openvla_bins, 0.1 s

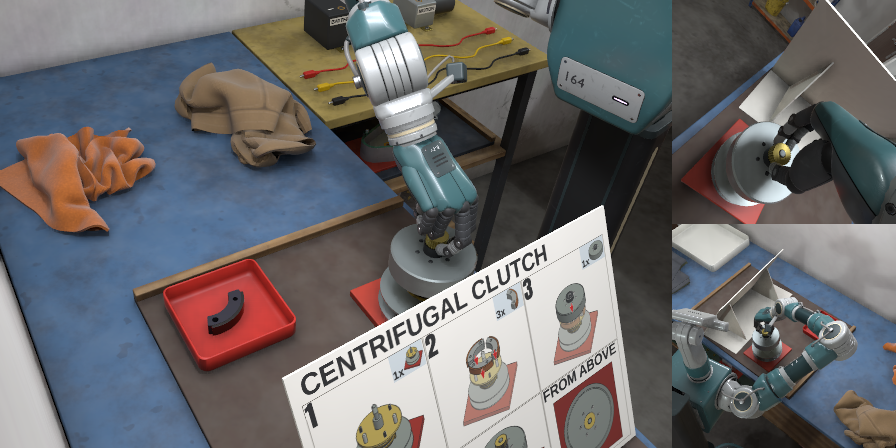R 131 15 883, -6 75 66, 64 54 -55, 21, tips 15 28 124, 24 64 125, 6 64 125, -10 42 56, -22 42 51. Base. Camera 743, 6 -75 -66

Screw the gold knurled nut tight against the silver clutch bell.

128 128 128 127 136 135 15 128 128 128 128 128 128 128 128 128 128 128 128 128 128 128 128 128 128
